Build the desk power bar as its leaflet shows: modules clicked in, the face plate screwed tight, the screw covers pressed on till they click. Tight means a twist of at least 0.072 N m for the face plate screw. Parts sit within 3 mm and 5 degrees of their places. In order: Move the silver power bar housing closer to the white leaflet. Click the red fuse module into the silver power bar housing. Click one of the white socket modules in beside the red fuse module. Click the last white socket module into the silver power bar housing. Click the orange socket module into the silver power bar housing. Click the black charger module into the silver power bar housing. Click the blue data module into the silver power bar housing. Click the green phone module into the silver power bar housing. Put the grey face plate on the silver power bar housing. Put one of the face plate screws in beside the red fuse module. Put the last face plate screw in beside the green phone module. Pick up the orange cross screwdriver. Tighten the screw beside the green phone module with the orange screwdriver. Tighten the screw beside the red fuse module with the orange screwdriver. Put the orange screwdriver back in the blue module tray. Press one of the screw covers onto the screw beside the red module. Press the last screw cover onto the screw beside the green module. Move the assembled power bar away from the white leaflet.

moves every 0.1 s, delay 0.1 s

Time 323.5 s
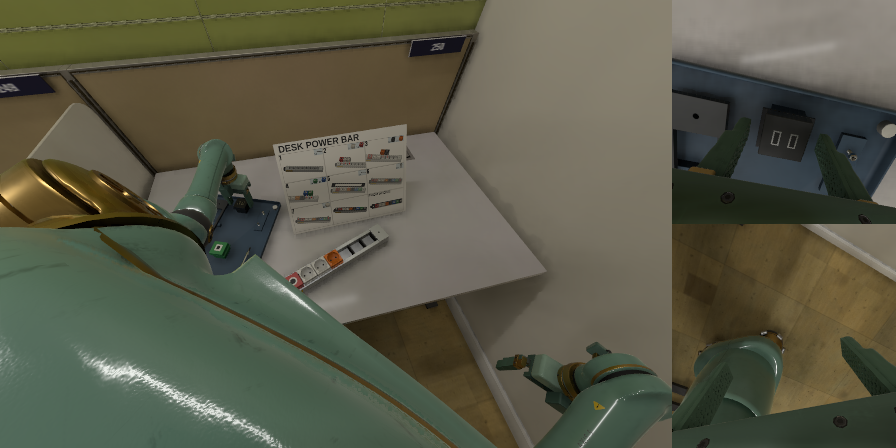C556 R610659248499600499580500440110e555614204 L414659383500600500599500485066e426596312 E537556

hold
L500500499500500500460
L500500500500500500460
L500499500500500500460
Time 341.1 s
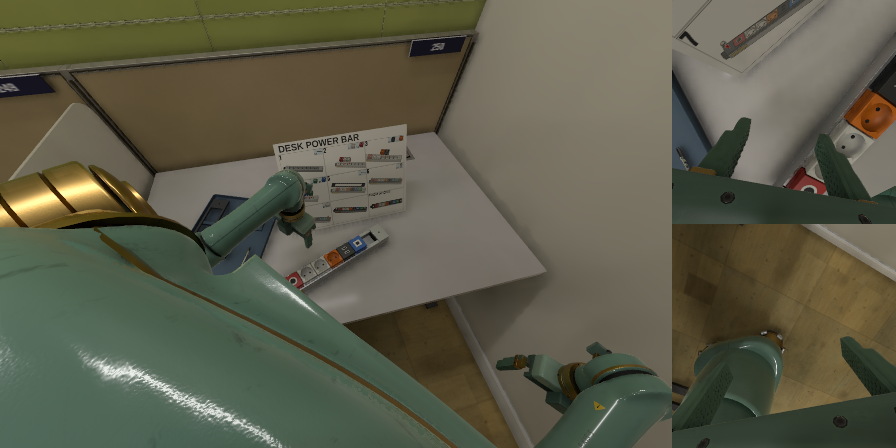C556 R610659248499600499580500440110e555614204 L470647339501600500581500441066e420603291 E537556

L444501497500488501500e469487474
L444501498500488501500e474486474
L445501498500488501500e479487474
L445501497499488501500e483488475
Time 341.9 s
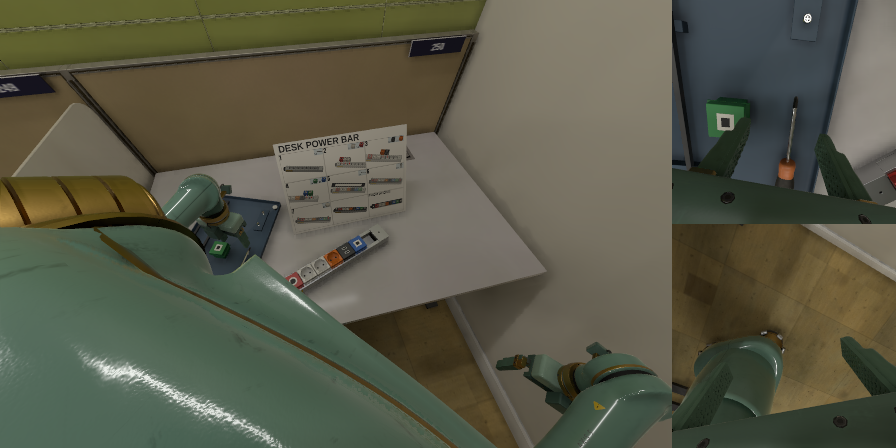C556 R610659248499600499580500440110e555613204 L422648337501600499597499474066e399592269 E537556

L461501498500491501500e496495491
L476501498500495500500
L491500499500498500500
hold
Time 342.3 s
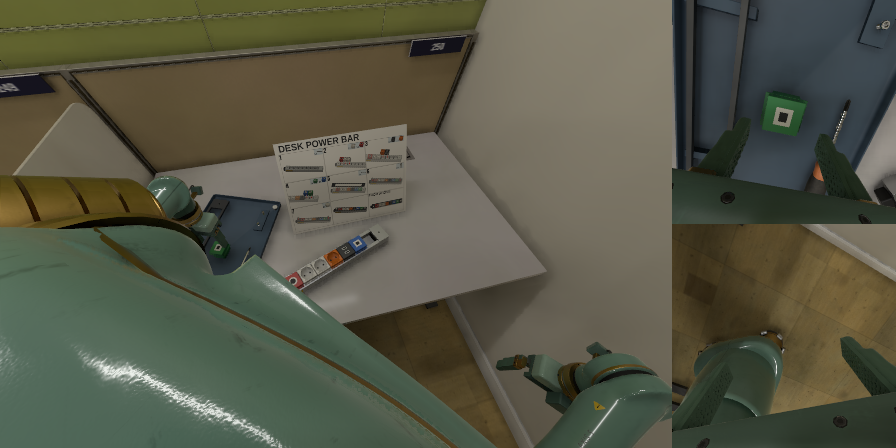C556 R610658248499600499580500440110e555614204 L408649336501600499599499485066e397590265 E537556

hold
hold
L500501501
L500509502
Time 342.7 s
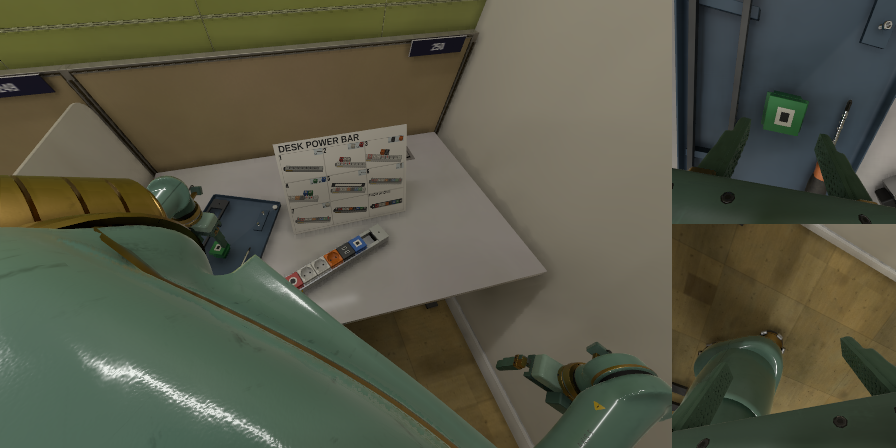C556 R610659248499600499580500440110e555614204 L408649336500600499599499485066e397590265 E537556

L500517503501501501500
L500519503
L500516502
L501513500
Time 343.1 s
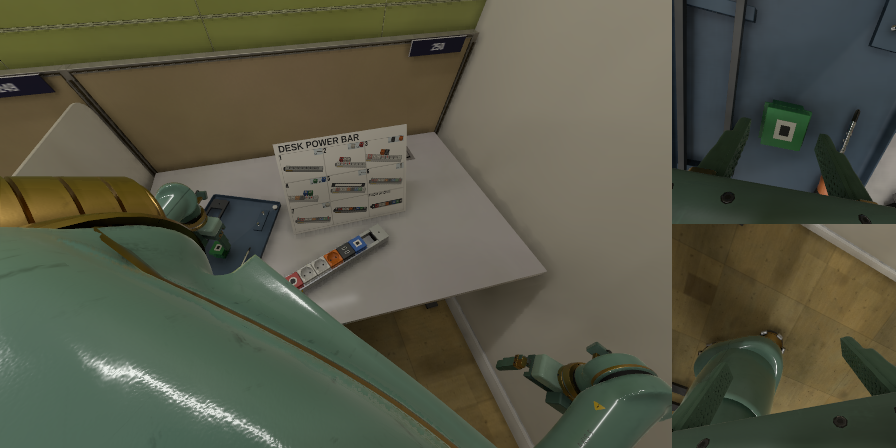C556 R610659248499600499580500440110e555614204 L408656338500600500599500484066e399592265 E537556

L501512499
L500507499
L500502500
hold
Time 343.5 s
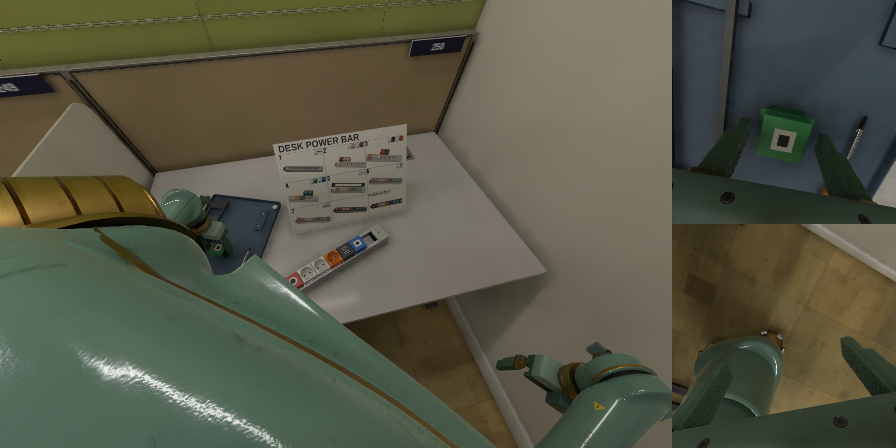C556 R610658248499600499580500440110e555614204 L408660337500600500599500484066e401594266 E537556

L500499500500500500460
L500499500500500500460
L500500500500500500460
L500500500500500500490
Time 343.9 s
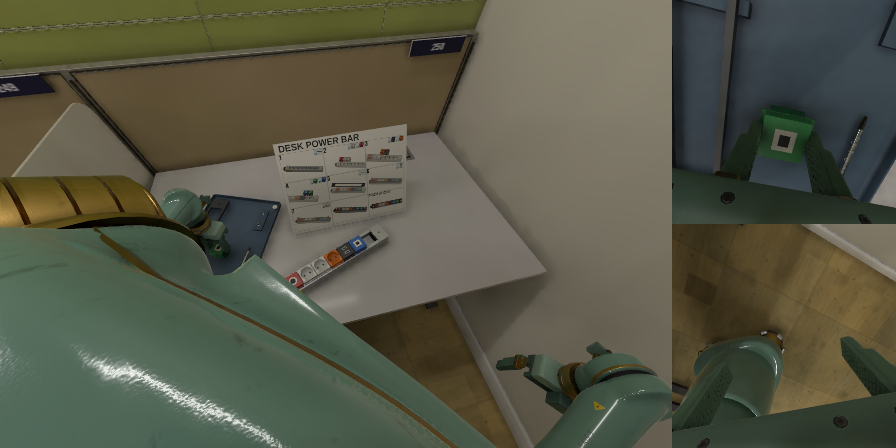C556 R610659248499600499580500440110e555614204 L408660338500600500599500484043e401594266 E537556

L500500500500500500490
L500500500500500500490
hold
hold
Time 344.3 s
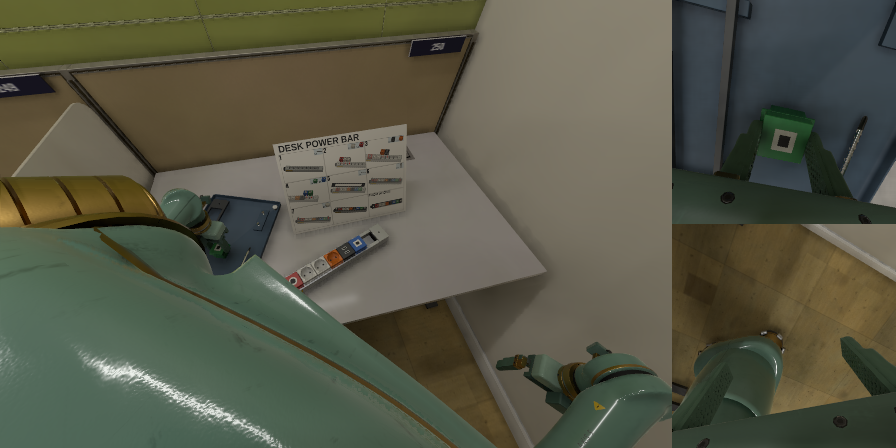C556 R610659248499600499580500440110e555614204 L408660338500600500599500484043e401594266 E537556

hold
hold
L500486500
L501471500e492492498
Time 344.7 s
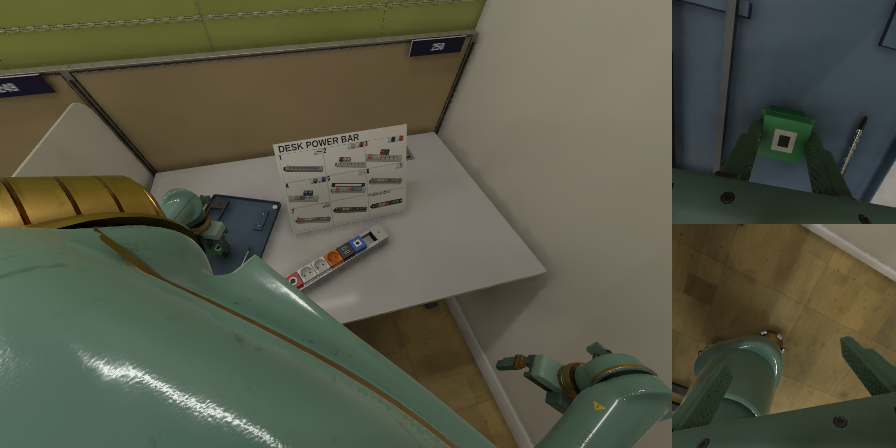C556 R610659248499600499580500440110e555614204 L408659337500600500599500484043e401594266 E537556

L511464501500502500500
L524465502500505500500
L538479503499508500500
L550494504499510499500
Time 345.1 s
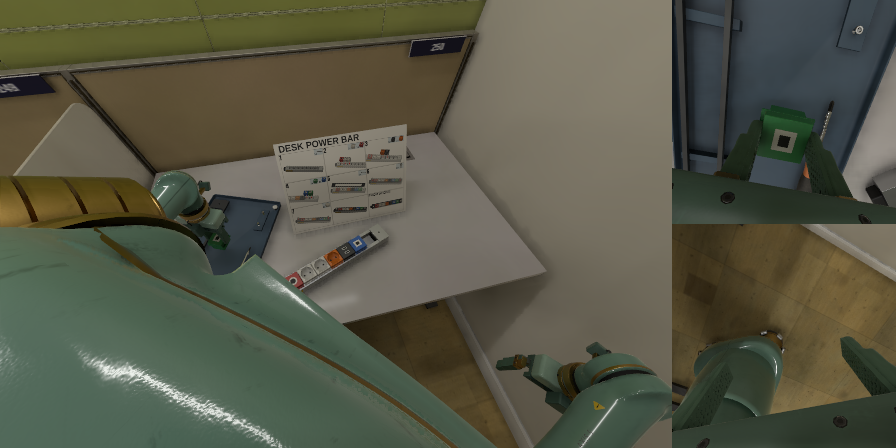C556 R610659249499600499580500440110e555614204 L415645338499600501598501479043e397590267 E537556

L555500505500511499500e509509523
L556500505500511499500e513511525
L556500504500511499500e515511528
L556500504500511499500e518511529
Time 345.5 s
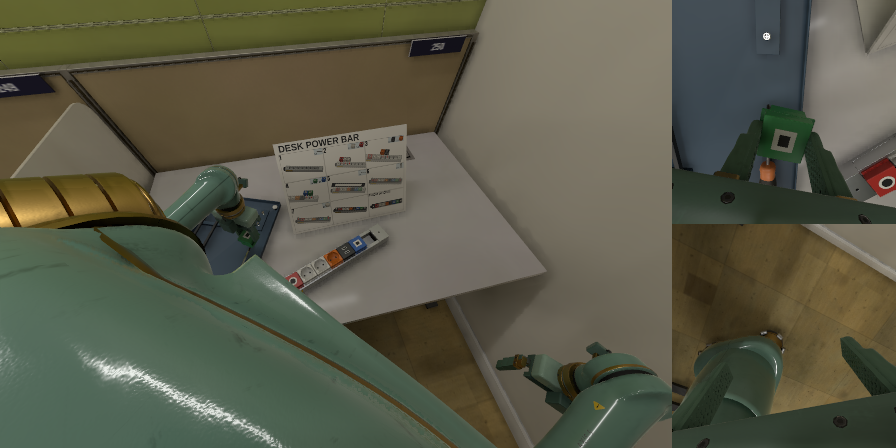C556 R610659248500600499580500440110e555614204 L438645340499600500593501464043e400593276 E537556

L555501504500511499500e522512530
L556501505500511499500e527512529
L556501504500511499500e532513527
L556500504500511499500e536513525
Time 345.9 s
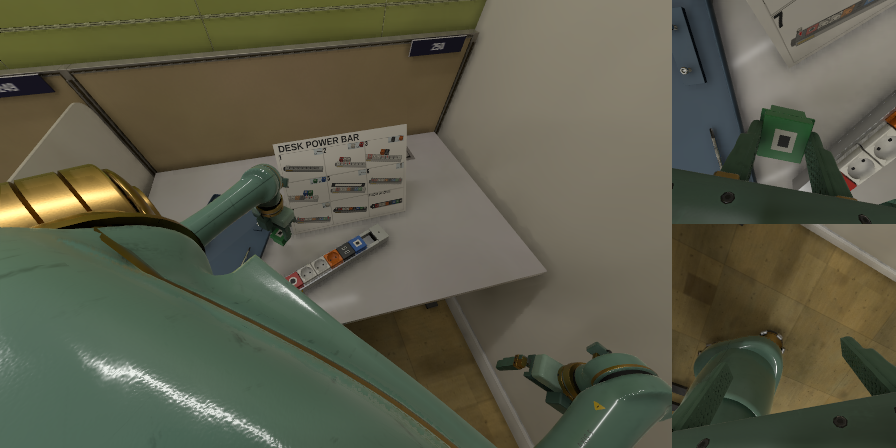C556 R610659248500600499580500440110e555614204 L462645342499600500586501449043e409598290 E537556

L556500504500511499500e540513523
L555500504500511499500e543512520
L555500504500511499500e545510518
L555500504500511499500e546507516
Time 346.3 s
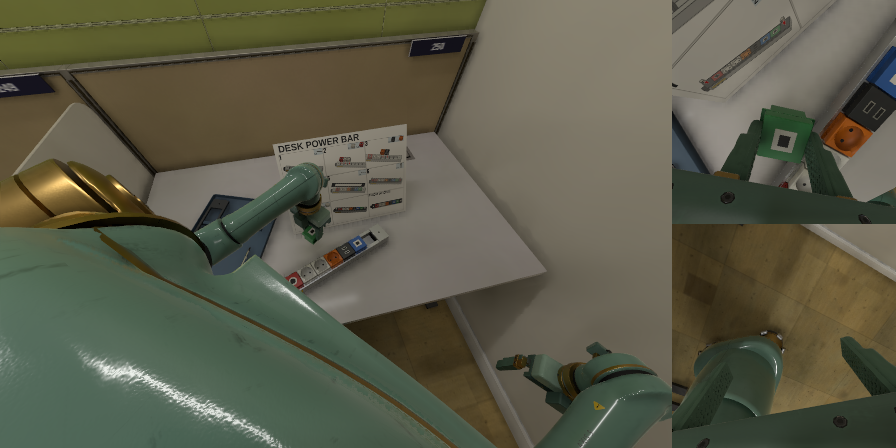C556 R610658248499600499580500440110e555614204 L486646344499600500577501436043e427603300 E537556

L555500504500511499500e547504514
L555500504501511499500e548501512
L555500503501511499500
L553500503501511499500
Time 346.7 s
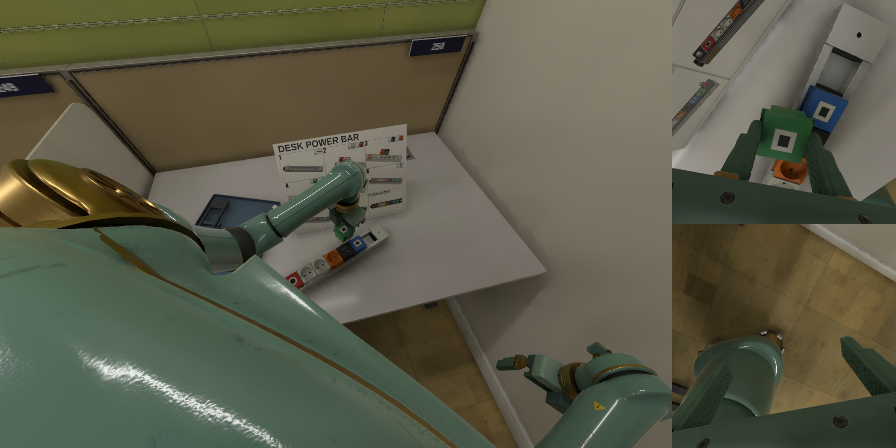C556 R610658248500600499580500440110e555614204 L510646346499600500565501424043e448605307 E537556

L545500503500509499500
L533500502500507499500
L517500501
L505500500
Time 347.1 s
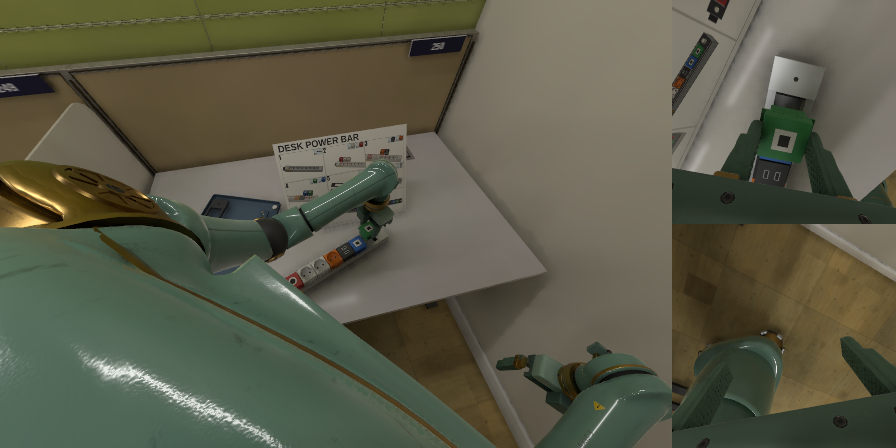C556 R610658248499600499580500440110e555614203 L527646348500600500555500416043e464602311 E537556

hold
L499500499500500500500
L500501500
L500508500
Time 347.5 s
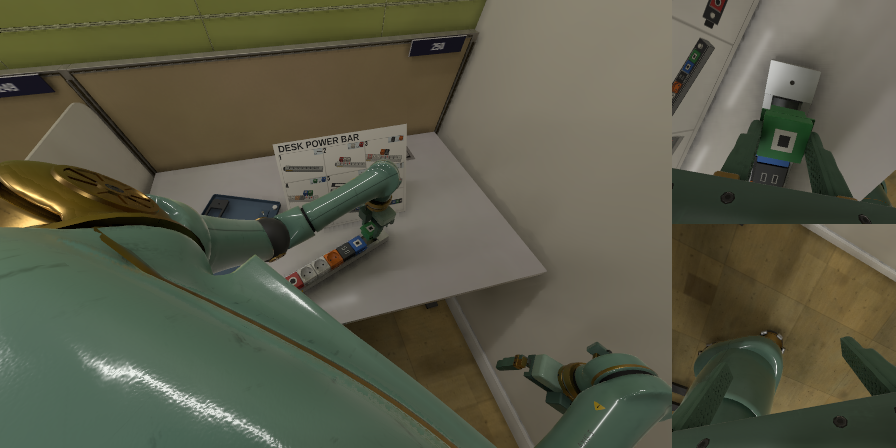C556 R610658248499600499580500440110e555614204 L528647348500600500555500416043e465601311 E537556

L499515499500501500500
L499516499
L499514500
L500513500
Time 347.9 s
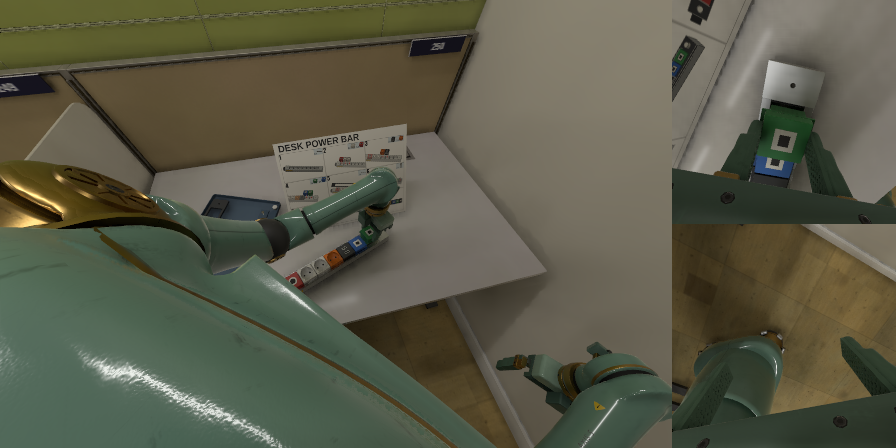C556 R610658248499600499580500440110e555614204 L527652348500600500554500416043e465602310 E537556

L500513500
L500513499
L500512499
L500507500
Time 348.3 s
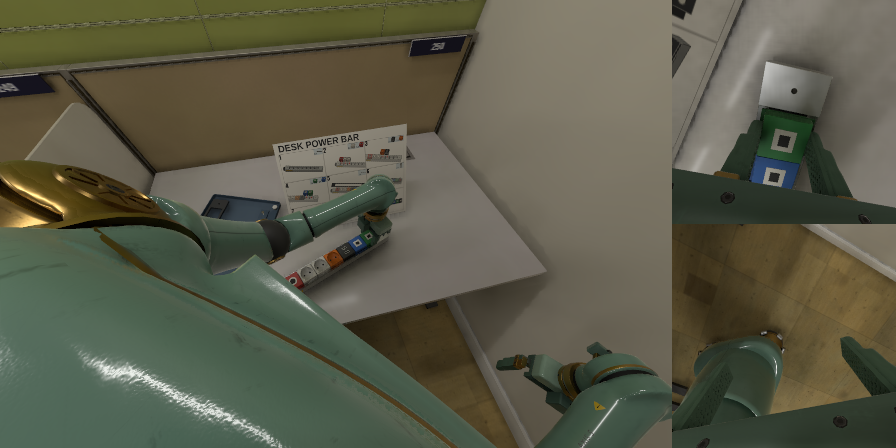C556 R610658248499600499580500440110e555614204 L528658348500600500554500416043e465602310 E537556

hold
hold
L500500501500500500500
hold
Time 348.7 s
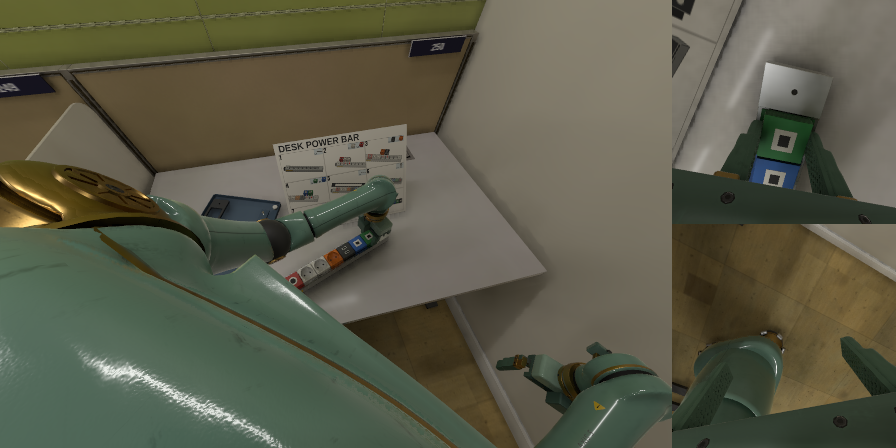C556 R610658249499600500580500440110e555614204 L528658348500600501554501416043e466602310 E537556

hold
hold
L500500500
hold
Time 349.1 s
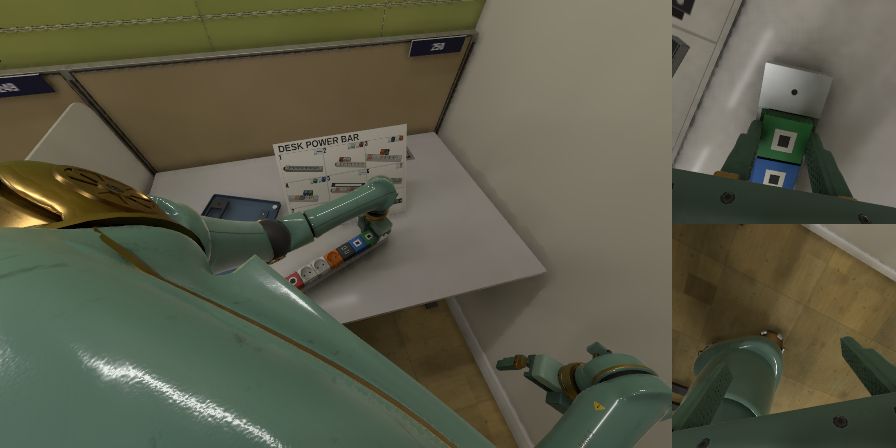C556 R610658249499600500580500440110e555614204 L528658348500600501554501416043e466602310 E537556

hold
hold
hold
hold
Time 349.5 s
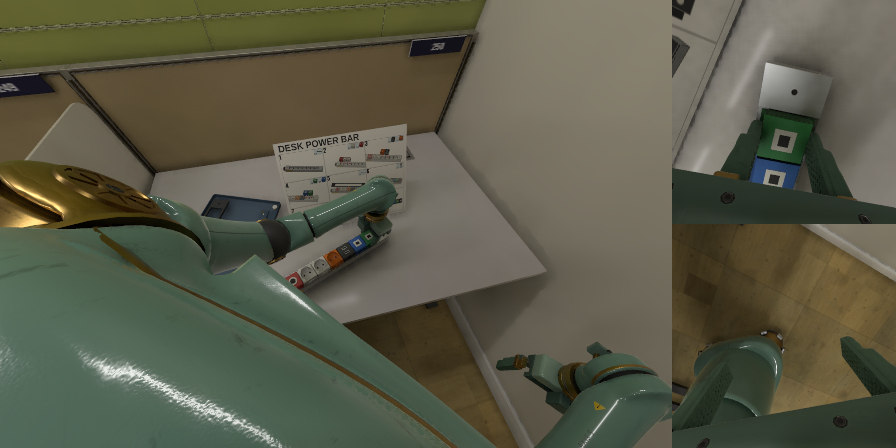C556 R610658248499600499580500440110e555614204 L528658348500600501554501416043e466602310 E537556

hold
hold
hold
L500500500500500500515
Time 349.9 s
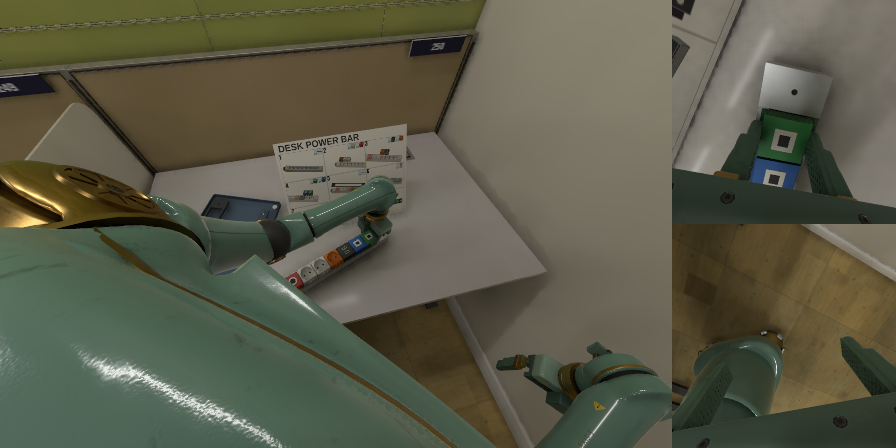C556 R610658248499600499580500440110e555614204 L528658348500600501554501416043e466602310 E537556

hold
hold
hold
L500494499
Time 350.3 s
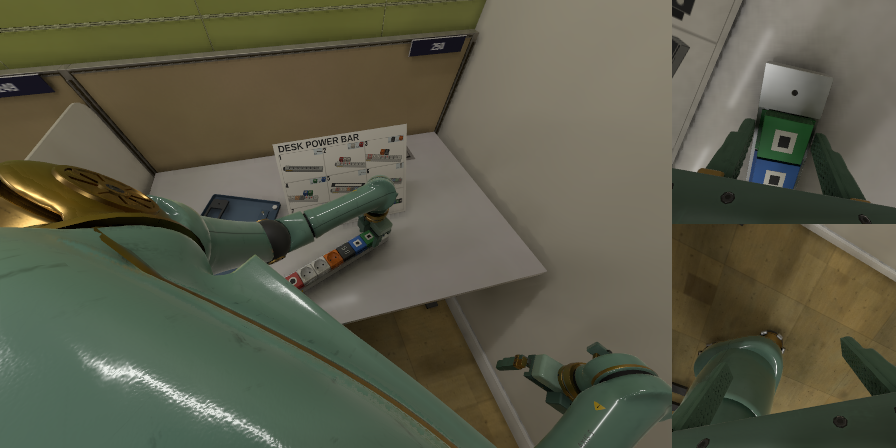C556 R610658248499600499580500440110e555614204 L528659348499600501554501416058e466602310 E537556

L500484499
L493475500500498499507
L481470500499496499500
L467473500499494500500
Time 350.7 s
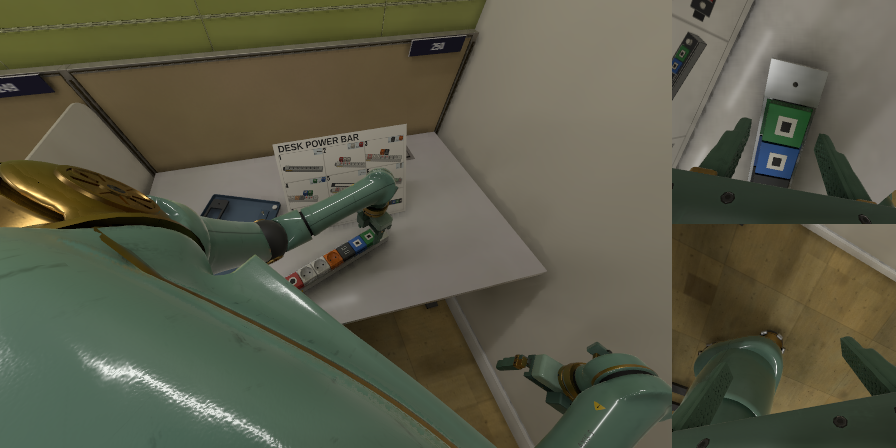C556 R610658248499600499580500440110e555614204 L526651348501600501556500417065e464602310 E537556

L456484500500492501500
L448494499500490501500
L446497499499489501500
L445498499499489501500
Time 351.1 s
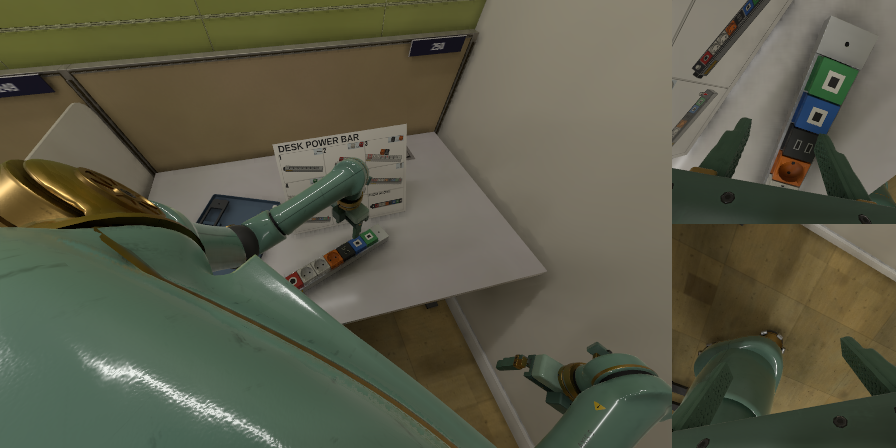C556 R610658248499600499580500440110e555614204 L506644347501600501566500425065e449604308 E537556

L445499500499488500500
L444499500499488500500e455494486
L445499501499488501500e459492484
L446500502499489501500e462490484
